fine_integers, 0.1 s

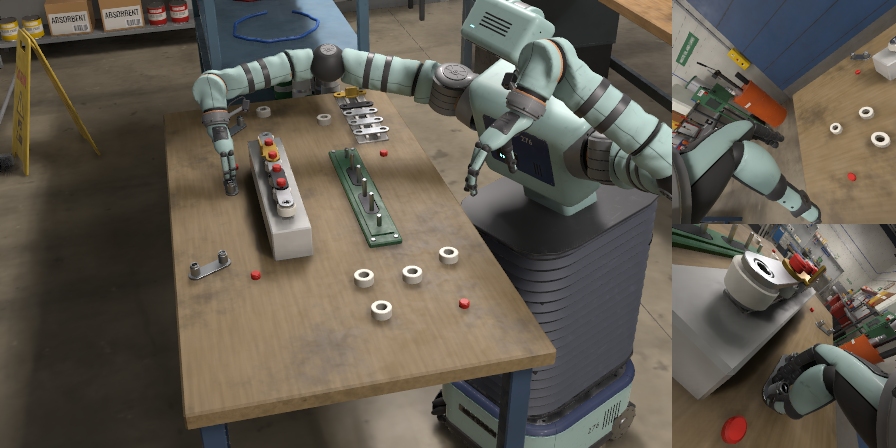R 628 -461 18, 0 0 -100, 42 91 0, 12, tips 13 25 104, 20 50 105, 5 50 105. L 516 259 268, 0 0 -100, -100 0 0, 81, tips 13 10 103, 18 -89 104, 3 -90 105. Base. Camera 1410 1078 936, -49 -69 -53, -80 60 -4
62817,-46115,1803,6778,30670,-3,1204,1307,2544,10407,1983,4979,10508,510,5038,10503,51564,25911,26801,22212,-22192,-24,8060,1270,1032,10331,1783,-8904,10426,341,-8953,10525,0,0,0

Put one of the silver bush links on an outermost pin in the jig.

62871,-46140,2016,6777,30674,-8,0,1371,3632,10034,1926,4535,10356,472,4446,10271,51563,25914,26803,22207,-22188,-10,8060,1270,1032,10331,1783,-8904,10426,341,-8953,10525,-2,-6,0
